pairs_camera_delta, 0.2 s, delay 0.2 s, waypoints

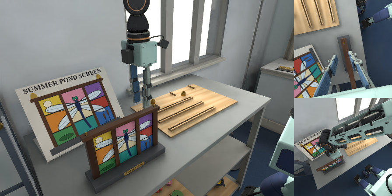R -19 2 598, 3 89 46, 64 33 -69, 40. Base. Camera 504, -3 -89 -46

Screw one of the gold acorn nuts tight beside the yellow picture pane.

position x=+14 y=-42 z=+98 rotation rx=-0.5 ry=-11.3 rz=-5.7 | base forward=+0 left=+0 turn_left=+0.0
